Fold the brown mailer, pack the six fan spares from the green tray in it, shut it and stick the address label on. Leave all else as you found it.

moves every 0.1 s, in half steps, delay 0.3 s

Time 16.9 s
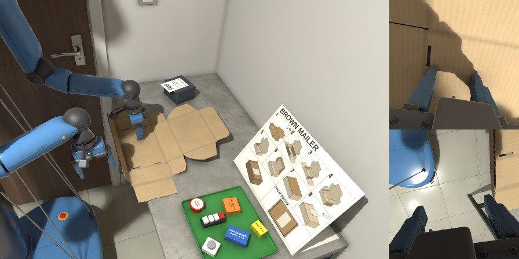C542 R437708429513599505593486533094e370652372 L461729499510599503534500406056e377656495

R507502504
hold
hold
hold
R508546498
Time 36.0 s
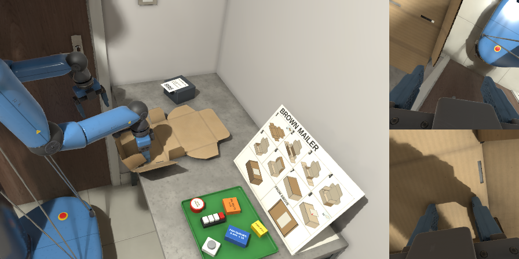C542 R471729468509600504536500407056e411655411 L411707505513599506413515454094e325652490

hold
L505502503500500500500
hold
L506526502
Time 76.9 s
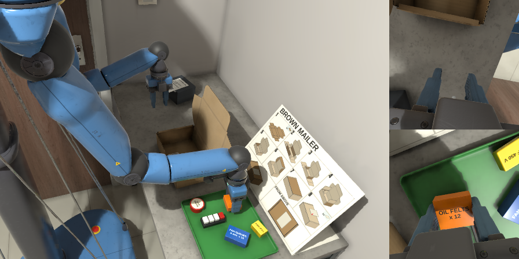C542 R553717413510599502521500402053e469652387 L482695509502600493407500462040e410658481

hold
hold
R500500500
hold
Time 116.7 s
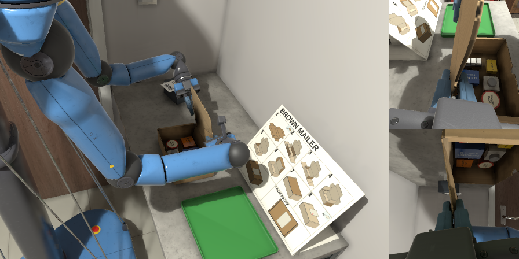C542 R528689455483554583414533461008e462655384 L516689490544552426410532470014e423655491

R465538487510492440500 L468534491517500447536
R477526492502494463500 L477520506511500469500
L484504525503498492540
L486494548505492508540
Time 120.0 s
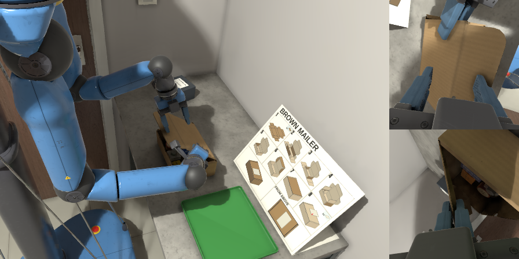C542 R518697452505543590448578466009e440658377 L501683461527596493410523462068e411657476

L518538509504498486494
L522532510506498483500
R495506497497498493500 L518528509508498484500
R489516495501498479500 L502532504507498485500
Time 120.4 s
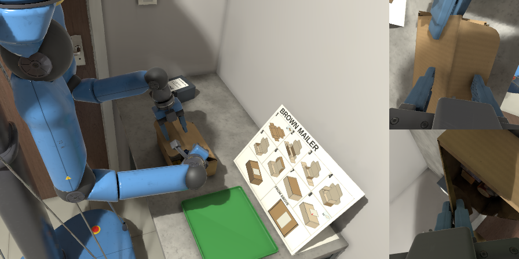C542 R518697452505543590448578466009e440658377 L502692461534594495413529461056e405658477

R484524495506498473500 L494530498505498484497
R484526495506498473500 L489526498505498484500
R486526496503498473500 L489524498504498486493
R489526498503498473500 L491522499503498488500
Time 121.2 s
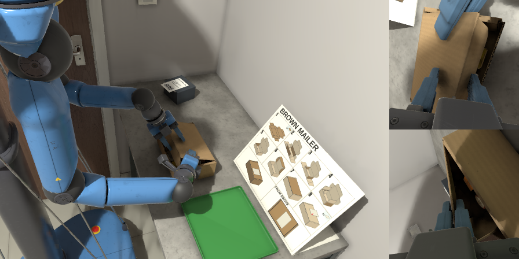C542 R515703450517529594473593476009e433658375 L501704462553585504422550462048e393658480

R497504501493498500519
hold
hold
hold
R502502501
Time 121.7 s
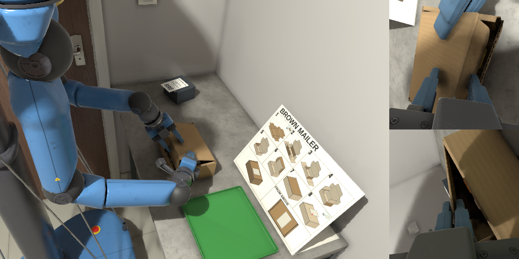C542 R515704450518528594475594477009e433658375 L501704461554584505423551462048e393658480

R502500501498500499500
R500498496
R500492471
R500486448
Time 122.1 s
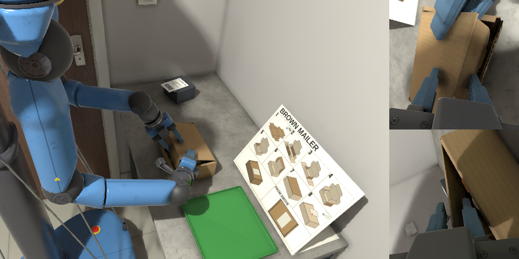C542 R515705450517530594475593474028e433658375 L501704462554584505423551462048e393658480

R501486436
R501484432 L500502500499500502500
R505470422 L498512503499500509500
R513456418 L495520508500500522500
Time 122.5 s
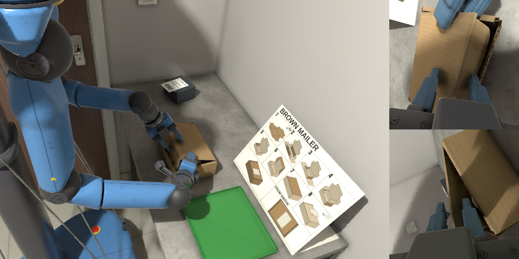C542 R515702442517530594476594474028e430658376 L501704462554584505423551462048e393658480

R521442442 L495522511497502534497
R523438472 L495518511495504542503
R515460491 L486510507496504547500
L477506502497502548500
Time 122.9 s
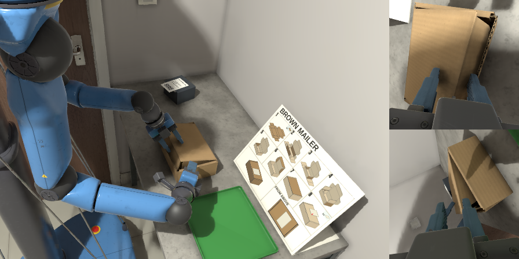C542 R517695425518530594476594474028e429658378 L500707462544590504418542462047e399658478

L475512498494502539500
L480520494492502528496
L488516497495500516500
L497500501498500506478
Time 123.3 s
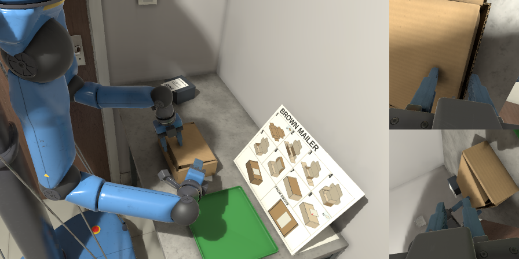C542 R519688423517531594475593474028e430658378 L497709464512599501408511463050e412657476

R500498500 L502466511501500498500
L510432525505500492500
L517428551511500486500
L520440568514498483500
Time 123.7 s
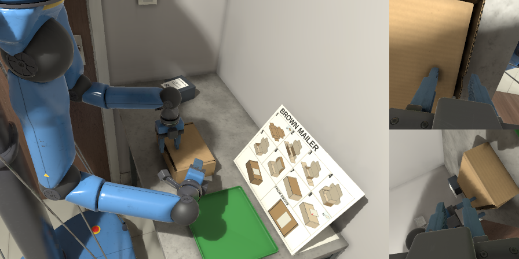C542 R519688423517530594476593474028e430658378 L495710463501600497407500463038e415657476

L513466546509498487500
L504490517503500495500
hold
hold
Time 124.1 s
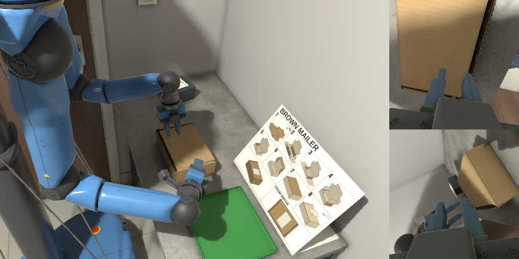C542 R519688423517530594476594474028e430658378 L498696475512599505408513463028e413657477

B499500501
B493497511
B483492526
B476488536
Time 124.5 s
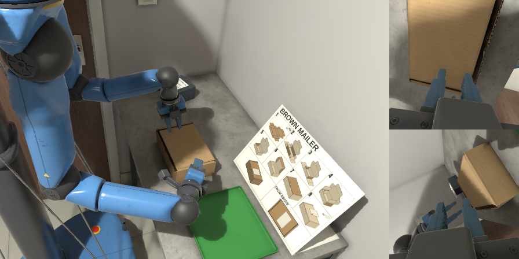C542 R519688423517530594476593474028e430658378 L499696475513599505408514464028e413657477

B476489534
B485494521
hold
hold
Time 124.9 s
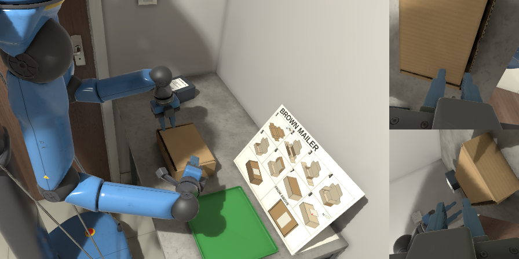C542 R513688427509531595478593472028e428658373 L488696477513599506411514456028e401657471

hold
hold
hold
hold
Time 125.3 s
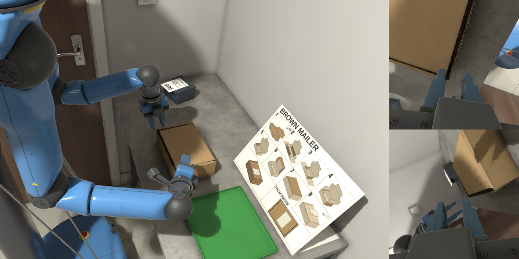C542 R510688428507530595478593472028e427658373 L484696477513599507412515454028e400657470

hold
hold
hold
L505504504497498500505
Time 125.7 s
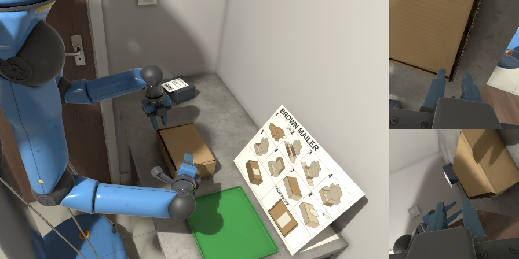C542 R510687428507530595479594472028e427658373 L484696477513599507412515454028e400657470

L512512504483484492500
L519520508470468483500
L524522512464460481500
L526518516462456480500
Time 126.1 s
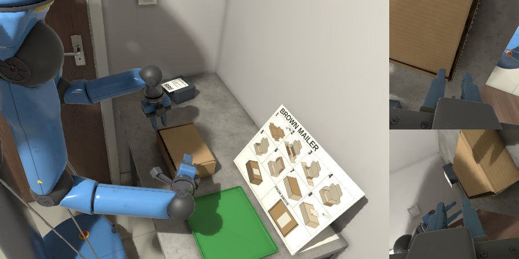C542 R511688428507530595478593472028e427658373 L485697478513599504413514452028e399657470

L528514520461454481497
L528510525461452481500
L527506530459448480500
L524502534458448482507
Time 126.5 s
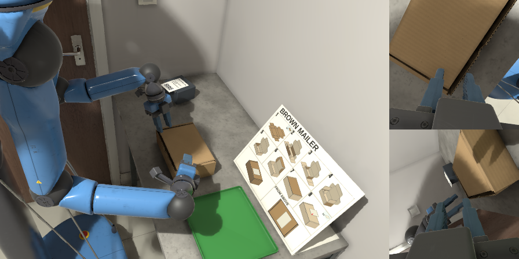C542 R510687428507530595479594472028e427658373 L491701480529594484435507424033e397658472

L522496543458446482500
L518494551457444480500
L515494558457442480500
L513492567457440480500
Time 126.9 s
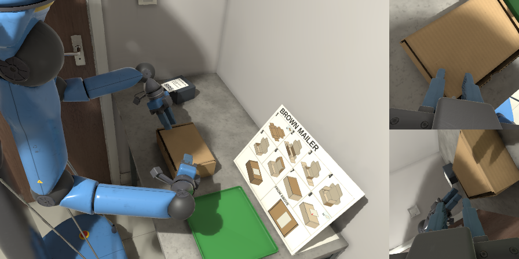C542 R511688428507530595478593472028e427658373 L497702488551581471469486406030e394658472

L505490576457440480500
L496490584454440481500
L488492591452438480500
L481496597455436479500
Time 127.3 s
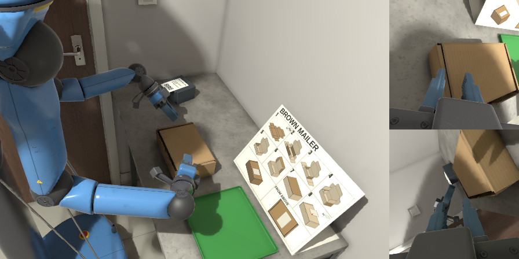C542 R511688428507530595478593472028e427658373 L500701502574562475508455411030e390658471

L467500605455434479500
L456504609454434478500
L445510610453434475500
L432516610454432474500
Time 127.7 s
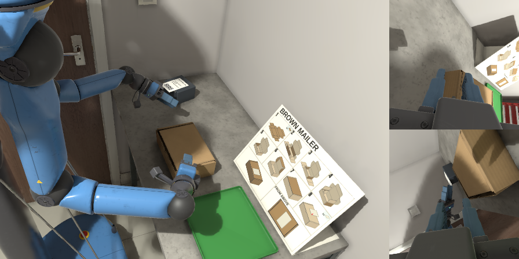C542 R510688428507530595478593472028e427658373 L497699523590544496534425444030e388658470

L416522607454430474500
L415530599456436475500
L457538566474460484500
L505538532
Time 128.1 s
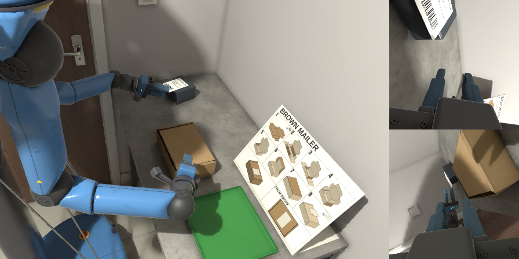C542 R511688428507530595478593472028e427658373 L483702547590531530534406495030e386658468

L518524509
L509508502
hold
hold
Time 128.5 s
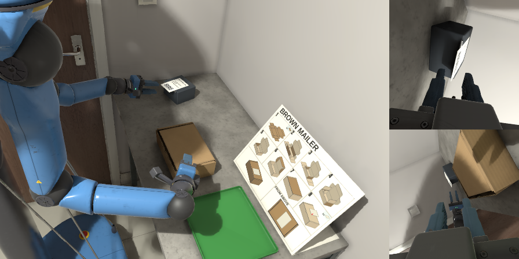C542 R510688428507530595478593472028e427658373 L476710560584528546523404518030e389658472

hold
hold
hold
L501500498
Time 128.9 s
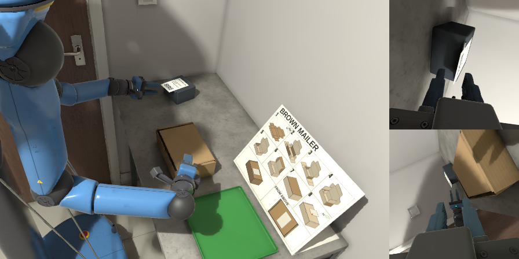C542 R510688428507530595478594472028e427658373 L477710560584529546523404517030e389658472

hold
hold
hold
L530502517
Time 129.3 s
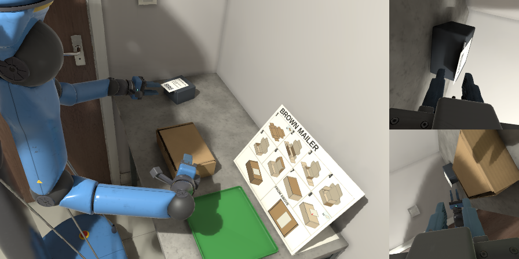C542 R511688428507530595478593472028e427658373 L477710560584529546523404517030e389658472

L559506532
L553506530
L532506518
L512502507
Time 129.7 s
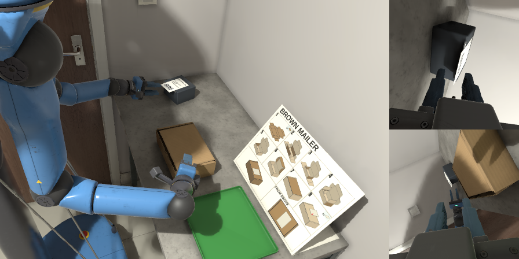C542 R510687428507530595479594472028e427658373 L481710562584528546523404517030e393657478

L502498501
hold
L498500499500500500470
hold
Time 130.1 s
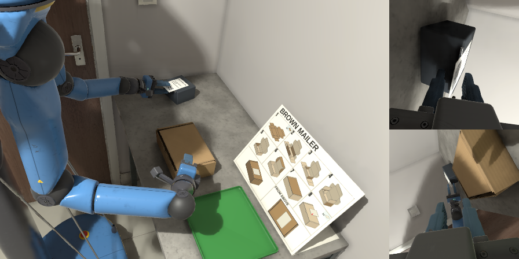C542 R511688428507530595478593472028e427658373 L488711566584529546523404517030e397657482

hold
hold
L500498500
hold
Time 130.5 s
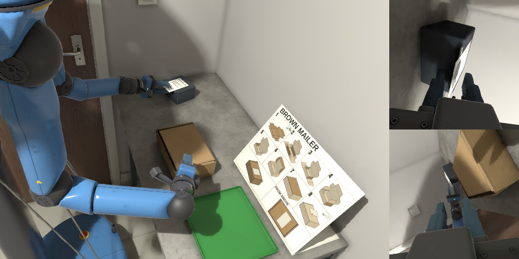C542 R510688428507530595478593472028e427658373 L488711566584529546523404517030e396657482

hold
hold
hold
hold
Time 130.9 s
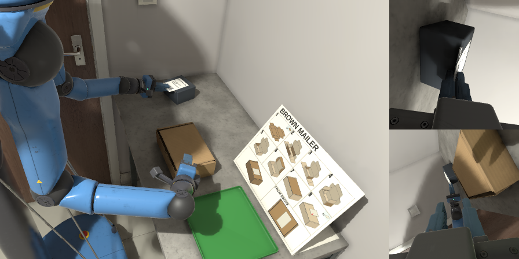C542 R510687428507530595479594472028e427658373 L488709566584527547522404516000e397657482

L498512499
L502500501496500505500
L505484504495500506500
L511460509495500506500
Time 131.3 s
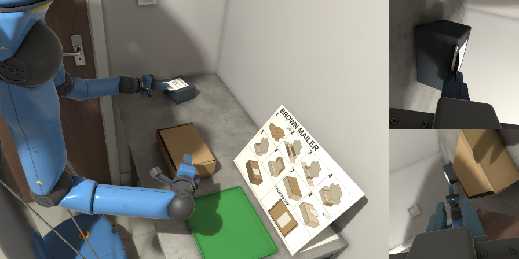C542 R510688428507530595478594472028e427658373 L488709566584527547521404516000e396657481

L517444514
L521436515499500504500
L518438512497500503500
L510460510497500503500
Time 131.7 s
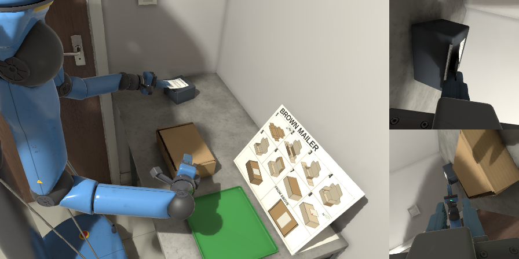C542 R510688428507530595478593472028e427658373 L489704567583531546525405519000e396657480

L502486504
hold
hold
L526490449505506491500
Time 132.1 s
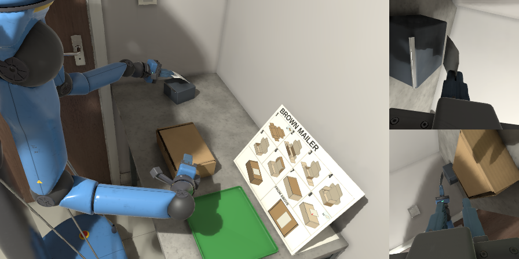C542 R511688428507530595478593472028e427658373 L492694569582534545528406520000e396657481

R500500500497498495500 L549482398510510485500
R506500499481490472500 L545480380510510485500
R512500502466480450500 L536480382508510486500
R513500503459472439500 L527482390506508487500
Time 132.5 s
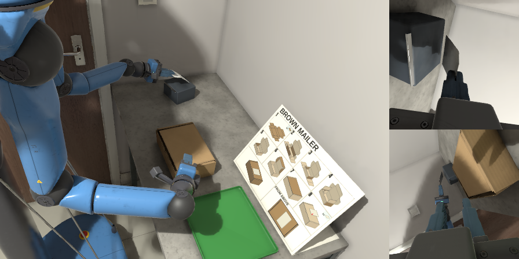C542 R510688428507531595479593471028e427658373 L496692562585529543524405518000e394658476

R515500504458468438500 L519484397504506488500
R516498503457464442500 L514486403503506490500
R514498501456460444500 L511486406502506491500
R514498501455456448500 L509488412
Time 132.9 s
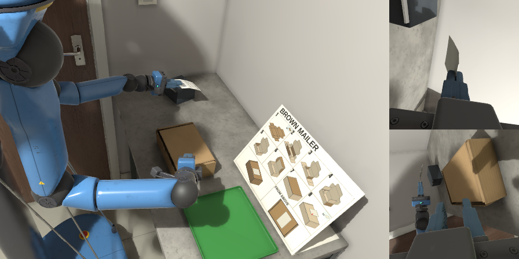C542 R513688428508551586521583448028e429658372 L503688537590518540515402511000e386658468

R516498500456454452500 L507490415500504497500
R516496500455450456500 L507490418
R514498501455446461500 L507494421497504500500
R517498504456442465500 L506498423497506503500
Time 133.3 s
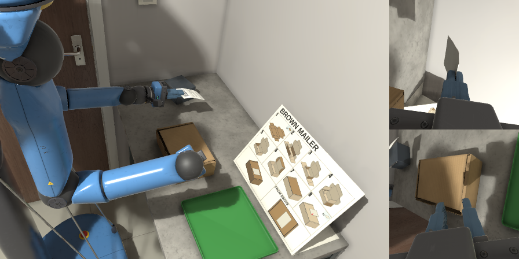C542 R516687429510574566567544441028e435658373 L505686516592514537511401509000e379658466

R519496505455440469500 L506502423498506506500
R518496507454440474500 L507504421495506509500
R518496509455438476500 L508510417494506511500
R522498518455436482500 L506512413496508512500
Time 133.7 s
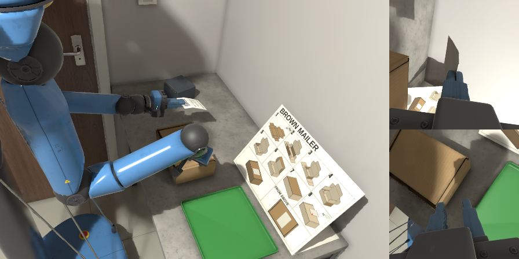C542 R520687429511590542595503469028e444658376 L507685499593516534513401511000e375657468

R527502530456438488500 L503514410496510515500
R533508558468456492500 L500520405496514517500
R537514576484476497500 L497520408496514517500
R524512553494490498500 L497512443497508513500
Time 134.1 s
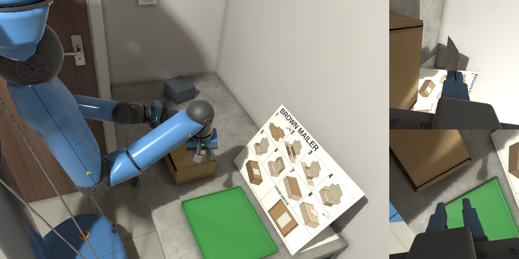C542 R525687432512598515597485519028e455655386 L508687479592525529522403513000e376657471

R508504519 L498504480
hold
hold
hold
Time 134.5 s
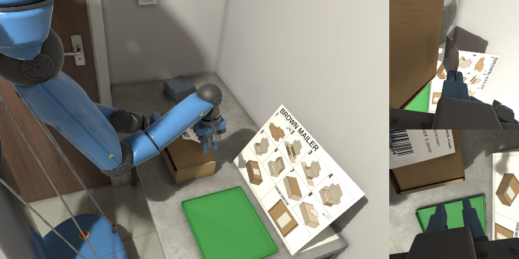C542 R531689444513599505592486537028e462652394 L507691464591536522533407513000e378657472

hold
L502500504
hold
hold
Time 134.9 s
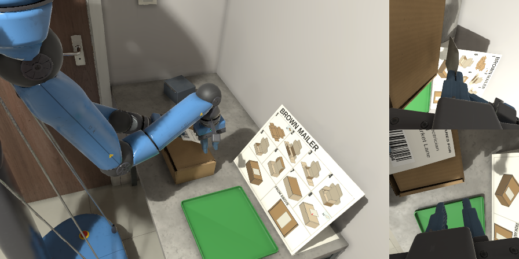C542 R531689444514599505592485537028e462652393 L507691464591535522533407513000e378657472

hold
R481510533 L497528500
R463524568 L497556500500502500500
R458528581 L491558498
